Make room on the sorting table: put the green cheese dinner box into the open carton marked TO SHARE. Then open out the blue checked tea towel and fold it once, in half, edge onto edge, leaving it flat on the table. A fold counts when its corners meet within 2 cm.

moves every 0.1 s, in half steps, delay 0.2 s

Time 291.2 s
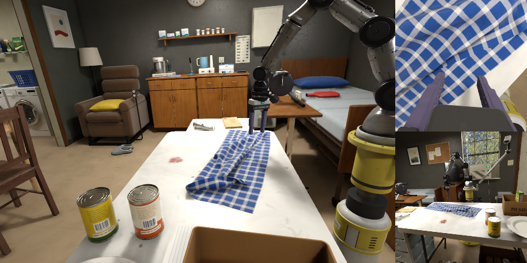C520 R555582459497600501591502541049e596463434

R459502404499466497500
R455506402500464500504
R455510402500464500500
R456514401498466499500
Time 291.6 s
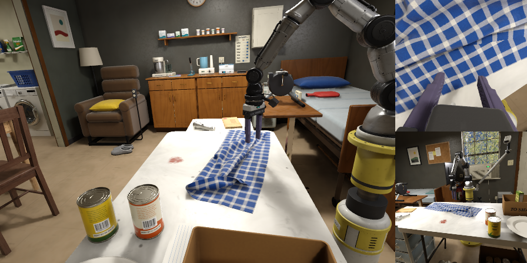C520 R546583438500600501577499563053e590463423

R457514401497466501500
R457516401497466501503
R459516404499466502500
R459514408500468500500
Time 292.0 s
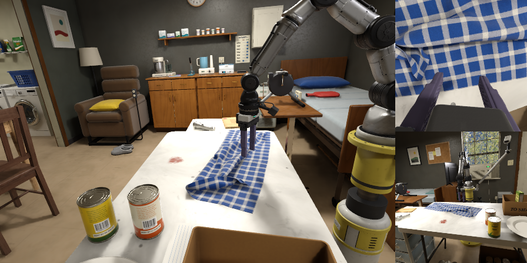C520 R537586416500600500558500581056e583467411

R467512426498474499500
R476510449497482501500
R488504474499490502500
R496500492
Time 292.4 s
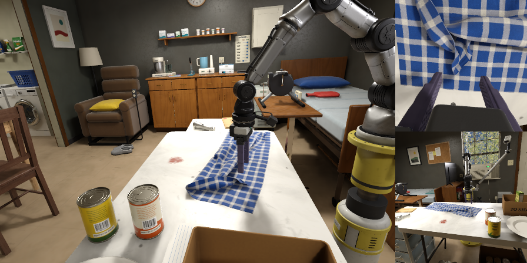C520 R530589400500600500541500591056e578471402

hold
R500500500
R500504500500502500500
R503518503500510500500
R508536507500518500497
